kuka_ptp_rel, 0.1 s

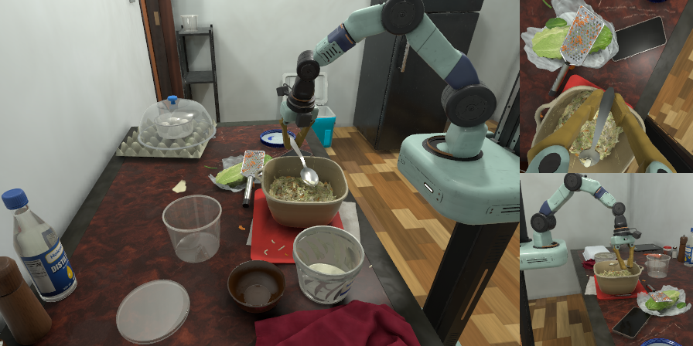R joints 25 36 94 -18 41 -111, 372 -197 902, 7 -26 -96, -99 -16 -3, 11. Torso joints 708. Camera 534 583 1281, -8 -85 -51, -100 10 -1

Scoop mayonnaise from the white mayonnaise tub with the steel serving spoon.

PTP_REL {A1 -2.83, A2 -2.25, A3 3.53, A4 -7.35, A5 -0.71, A6 8.61}
GRIP(0.0)
